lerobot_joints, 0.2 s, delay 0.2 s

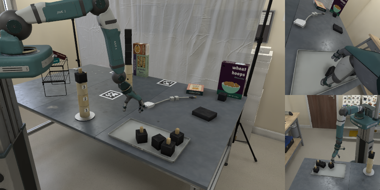R joints -16 69 102 -20 12, 536 155 176, -17 8 -98, 98 10 -17, 77, tips 15 1 125, 21 92 126, 4 92 125. Torso joints 936. Base. Camera 394 -917 730, 17 90 -39, 98 -18 1
{"j1.pos": -15.6, "j2.pos": 69.5, "j3.pos": 102.4, "j4.pos": -19.9, "j5.pos": 11.9, "grip.pos": 80, "thumb_x.pos": 14.9, "thumb_y.pos": 0.8, "thumb_z.pos": 124.7, "index_x.pos": 21.1, "index_y.pos": 92.5, "index_z.pos": 125.6, "middle_x.pos": 4.1, "middle_y.pos": 92.3, "middle_z.pos": 125.4, "t1.pos": 936.1, "forward.pos": 0.0, "left.pos": 0.0, "turn_left.pos": 0.0}

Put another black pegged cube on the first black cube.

{"j1.pos": -9.0, "j2.pos": 76.6, "j3.pos": 92.1, "j4.pos": -15.9, "j5.pos": 7.3, "grip.pos": 80, "thumb_x.pos": 15.0, "thumb_y.pos": 0.1, "thumb_z.pos": 124.7, "index_x.pos": 21.0, "index_y.pos": 93.0, "index_z.pos": 125.5, "middle_x.pos": 4.1, "middle_y.pos": 92.9, "middle_z.pos": 125.4, "t1.pos": 936.2, "forward.pos": 0.1, "left.pos": 0.0, "turn_left.pos": 0.0}
